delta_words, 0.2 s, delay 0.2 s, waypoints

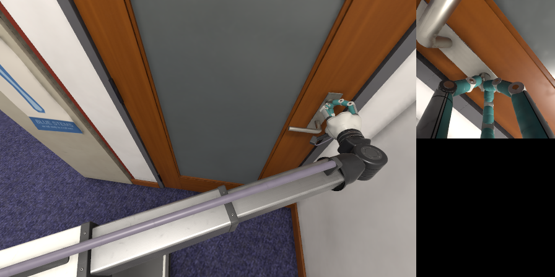R 424 442 471, 15 15 98, -25 -95 18, 7, tips 0 -17 146, 3 2 140, -8 12 144. Camera 1542, -1 80 60, 100 1 0

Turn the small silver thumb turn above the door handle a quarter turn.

R left 1 away 2 tipaway 3 cw 3 tipleft 18 close 7t500514493i493496496m511486492
